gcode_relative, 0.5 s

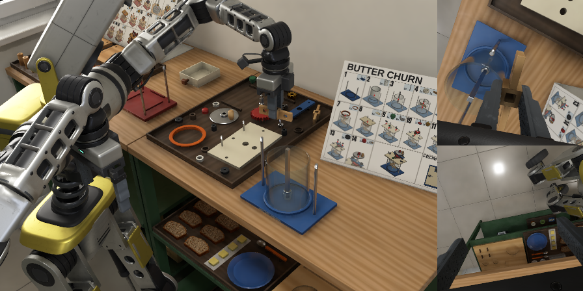R 250 -198 350, 0 0 -100, -91 41 0, 110. L 437 310 247, -1 0 -100, 20 98 0, 21. Base. Camera 756 -806 970, -33 75 -58, 93 35 -7

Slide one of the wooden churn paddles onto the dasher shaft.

T2 G91 G1 X29.0 Y-33.1 Z-3.7 A0.0 B-0.4 C-8.4 S0.5
